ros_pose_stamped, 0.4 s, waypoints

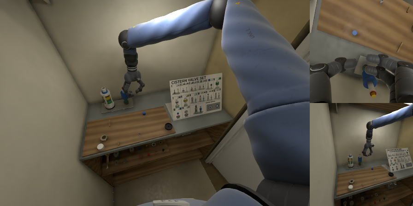R 804 0 1001, -6 5 -100, -36 93 7, 19, tips 0 -22 159, 15 20 160, -15 19 160. Camera 139 -19 1540, 70 -14 -70, -19 -98 0
pose: {position: {x: 0.8035, y: 0.0001, z: 1.0014}, orientation: {x: 0.184, y: -0.982, z: -0.032, w: 0.027}}
gripper: {position: 0.0186}
thumb: {thumb_x: 0.0000, thumb_y: -0.0215, thumb_z: 0.1588}
index: {index_x: 0.0152, index_y: 0.0199, index_z: 0.1598}
middle: {middle_x: -0.0152, middle_y: 0.0193, middle_z: 0.1604}

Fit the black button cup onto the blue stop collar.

pose: {position: {x: 0.7013, y: -0.0930, z: 0.9588}, orientation: {x: 0.185, y: -0.982, z: -0.023, w: 0.007}}
index: {index_x: 0.0152, index_y: 0.0200, index_z: 0.1597}
middle: {middle_x: -0.0152, middle_y: 0.0192, middle_z: 0.1604}
